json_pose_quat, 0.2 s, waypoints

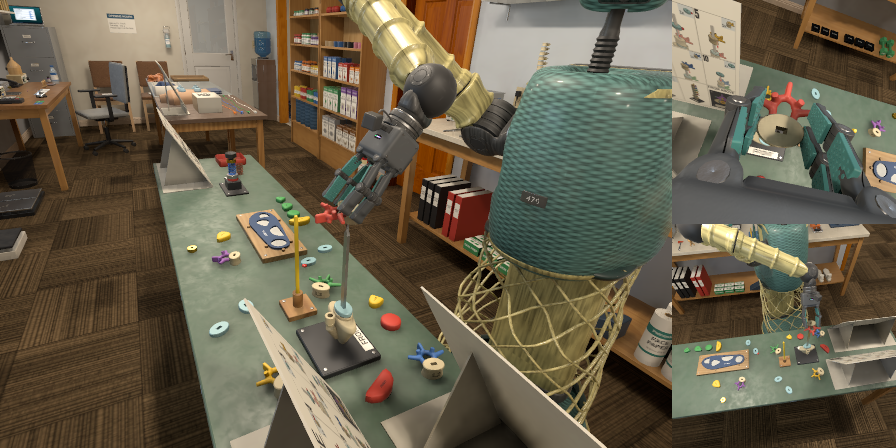R 706 -96 1065, 63 -14 -77, -22 -98 0, 51. Base. Camera 1103 365 1316, -57 -70 -44, -78 62 3
{"arm": {"position": [0.706, -0.096, 1.065], "rotation": [0.038, 0.935, -0.103, 0.339], "gripper": 0.051}, "base": [0.000, 0.000, 0.000]}

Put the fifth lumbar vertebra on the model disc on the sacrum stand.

{"arm": {"position": [0.707, -0.096, 1.063], "rotation": [0.039, 0.934, -0.107, 0.338], "gripper": 0.041}}
